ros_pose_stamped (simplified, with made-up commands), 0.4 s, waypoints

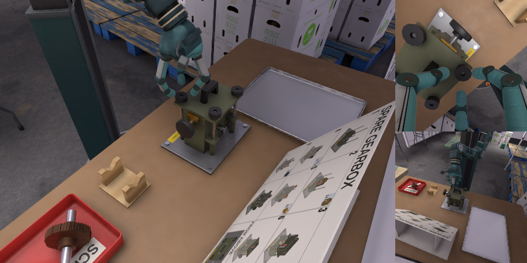R 191 -355 184, 0 0 -100, -82 58 0, 43, tips 0 -30 152, 25 15 152, -26 15 152. Base. Camera 120 -893 571, 14 69 -70, 98 -19 1
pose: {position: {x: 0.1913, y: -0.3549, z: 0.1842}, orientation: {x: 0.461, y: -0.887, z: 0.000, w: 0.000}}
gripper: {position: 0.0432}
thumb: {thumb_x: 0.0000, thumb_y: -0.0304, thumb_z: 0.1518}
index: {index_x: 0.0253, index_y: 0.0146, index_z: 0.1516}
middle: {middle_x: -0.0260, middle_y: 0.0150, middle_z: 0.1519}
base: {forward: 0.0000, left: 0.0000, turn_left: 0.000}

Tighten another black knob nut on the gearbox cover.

pose: {position: {x: 0.2074, y: -0.3400, z: 0.1973}, orientation: {x: 0.576, y: -0.817, z: 0.002, w: 0.001}}
gripper: {position: 0.0461}
thumb: {thumb_x: 0.0000, thumb_y: -0.0314, thumb_z: 0.1528}
index: {index_x: 0.0273, index_y: 0.0156, index_z: 0.1526}
middle: {middle_x: -0.0270, middle_y: 0.0160, middle_z: 0.1529}
base: {forward: 0.0002, left: 0.0000, turn_left: 0.000}
